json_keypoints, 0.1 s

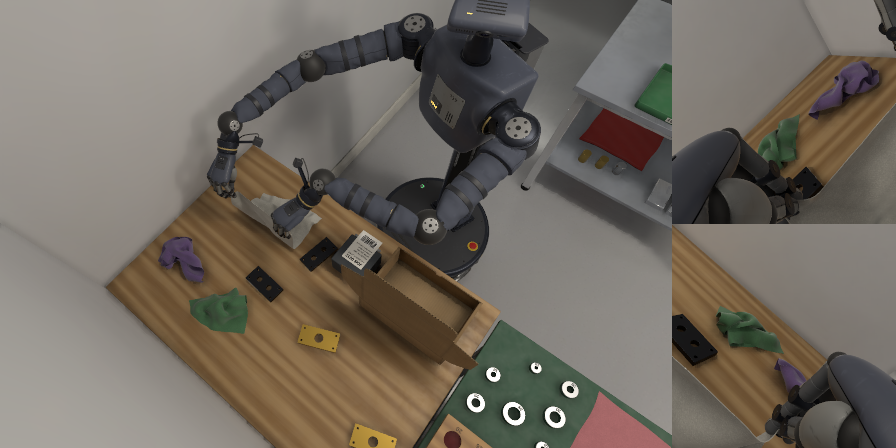R 771 -194 170, 9 19 -98, 80 57 18, 0, tips 11 53 122, 21 49 125, 1 51 126, -12 47 122, -27 49 110. L 692 -4 170, 20 -7 -98, -98 -1 -20, 0, tips 16 -49 124, 22 -55 127, 5 -43 123, -13 -47 122, -27 -49 109. Base. Camera 817 621 1386, -20 -40 -89, -85 52 -5
{"right": {"points": [760.4, -216.5, 287.6, 762.7, -199.6, 168.4, 778.8, -188.3, 172.0], "thumb": [11.3, 52.8, 122.4], "index": [21.2, 49.1, 125.1], "middle": [1.0, 51.4, 126.4], "ring": [-12.5, 47.0, 121.7], "little": [-27.2, 49.3, 109.6]}, "left": {"points": [668.7, 3.7, 286.9, 682.5, -4.4, 167.6, 702.2, -4.1, 171.5], "thumb": [16.4, -48.7, 123.9], "index": [22.4, -55.1, 127.0], "middle": [5.0, -43.1, 123.4], "ring": [-12.6, -47.2, 121.8], "little": [-27.4, -49.0, 109.2]}, "base": [0.0, 0.0, 0.000]}

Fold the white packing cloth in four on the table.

{"right": {"points": [745.0, -223.9, 274.4, 752.2, -204.4, 155.8, 768.1, -193.1, 160.3], "thumb": [17.9, 75.5, 110.2], "index": [19.2, 32.0, 116.8], "middle": [4.6, 41.0, 121.4], "ring": [-12.5, 47.3, 121.7], "little": [-27.1, 49.3, 109.6]}, "left": {"points": [651.2, -3.3, 274.3, 670.7, -9.5, 155.6, 690.1, -9.3, 160.5], "thumb": [18.6, -74.7, 110.5], "index": [18.9, -32.0, 116.8], "middle": [4.6, -39.3, 121.2], "ring": [-12.6, -47.4, 121.8], "little": [-27.3, -48.9, 109.2]}}
